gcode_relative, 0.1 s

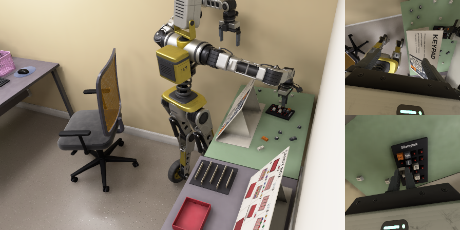R 378 -451 58, 0 0 -100, -99 -16 0, 15. L 260 -131 422, 0 0 -100, 0 -100 0, 110. Base. Camera -1010 -1199 1197, 47 64 -61, 74 -66 -12

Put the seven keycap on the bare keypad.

T1 G91 G1 X0.0 Y0.0 Z0.0 A0.0 B0.0 C0.0 S12.0
